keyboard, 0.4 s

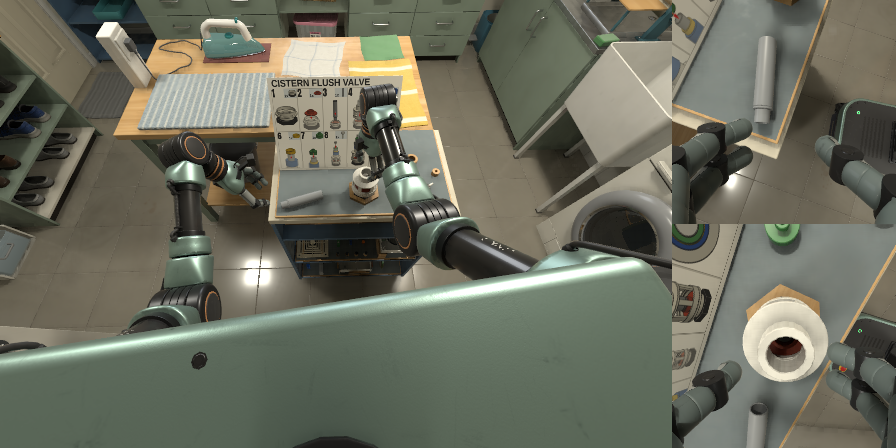R 96 648 506, 0 100 -1, 47 -1 -88, 63, tips 0 -40 145, 12 40 146, -12 39 146. L -207 623 396, 44 88 15, 32 0 -95, 46, tips 0 32 146, 12 -32 147, -12 -31 147. Base. Camera 1659, 0 90 43, 100 0 0

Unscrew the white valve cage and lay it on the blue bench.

R> d1 x1 L> x1
